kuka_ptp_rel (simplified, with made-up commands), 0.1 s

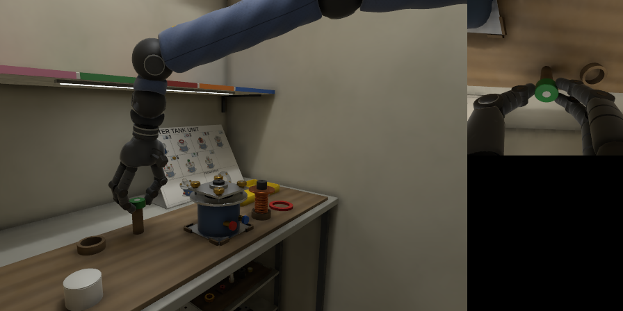R joints 102 11 -123 68 -56 9 61, 1017 -40 101, 26 1 -97, -1 100 1, 32, tips 0 -28 176, 15 27 178, -15 28 178. Torso joints 723. Base. Camera 369 310 344, 66 -73 -17, -74 -67 1

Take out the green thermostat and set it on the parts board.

GRIP(17.8)
SET_thumb({thumb_x 0.0, thumb_y -10.6, thumb_z 3.1})
SET_index({index_x 0.0, index_y 7.0, index_z 1.9})
SET_middle({middle_x 0.0, middle_y 6.6, middle_z 1.9})
